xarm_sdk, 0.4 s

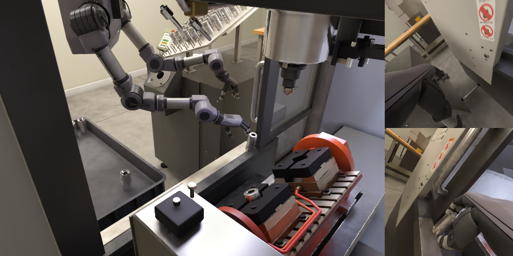R 638 -190 55, 38 6 -92, 92 10 39, 51, tips 15 14 124, 24 80 125, 5 80 125, -14 80 122, -35 80 110. L 627 90 114, -8 -12 -99, -83 -54 13, 96, tips 15 12 123, 26 -105 124, 5 -106 125, -16 -106 122, -40 -102 103. Base. Camera 392 -1325 751, 2 86 -50, 100 -3 -1
right.set_servo_cartesian([638.1, -190.1, 55.3, 157.3, -0.7, 96.7])
right.set_gripper_position(454)
right.move_thumb(15.4, 13.6, 124.1)
right.move_index(23.5, 80.1, 125.0)
right.move_middle(5.0, 79.7, 125.4)
right.move_ring(-13.8, 80.4, 121.9)
right.move_little(-35.0, 80.3, 109.8)
left.set_servo_cartesian([627.5, 90.5, 113.7, 172.5, -3.4, -56.3])
left.set_gripper_position(850)
left.move_thumb(15.0, 12.0, 123.1)
left.move_index(25.9, -105.4, 124.4)
left.move_middle(5.0, -106.2, 125.3)
left.move_ring(-16.1, -106.4, 121.7)
left.move_little(-39.7, -102.0, 103.2)
base.move(0.0, 0.0, 0.0)

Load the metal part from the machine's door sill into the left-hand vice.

right.set_servo_cartesian([651.1, -195.4, 88.8, 160.4, -7.0, 85.5])
right.set_gripper_position(458)
right.move_thumb(15.4, 13.3, 124.1)
right.move_index(23.6, 80.2, 125.0)
right.move_middle(5.0, 80.1, 124.8)
right.move_ring(-13.9, 80.4, 121.9)
right.move_little(-35.2, 80.1, 109.8)
left.set_servo_cartesian([627.7, 90.1, 113.8, 172.6, -3.4, -56.3])
base.move(0.0, 0.2, 0.0)
